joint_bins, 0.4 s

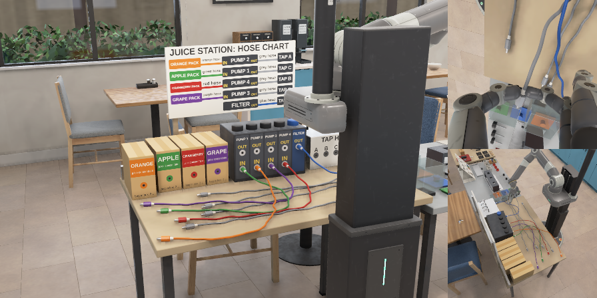R joints 87 71 52 113 -107 69 -14, 363 -352 940, -16 -10 -98, 96 23 -18, 6, tips 0 -15 156, 30 104 173, 0 14 159, -30 94 176. Torso joints 979. Base. Camera -1181 764 1508, 92 -28 -29, -30 -96 -2

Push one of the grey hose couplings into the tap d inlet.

115 124 128 124 129 128 78 0 128 128 128 128 128 128 128 128 128 128 128 128 128 128 128 128
